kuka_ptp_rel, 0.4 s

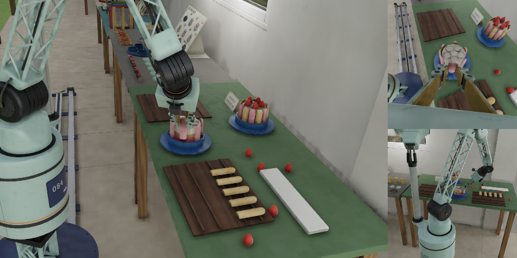R joints 6 21 128 51 51 -140, 565 146 141, -5 61 -79, 100 6 -1, 25. Torso joints 15. Base. Camera 837 -995 743, -17 86 -47, 97 23 7

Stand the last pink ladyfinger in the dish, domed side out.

PTP_REL {A1 -0.75, A2 0.60, A3 1.08, A4 2.14, A5 -1.59, A6 -2.21}
GRIP(21.5)
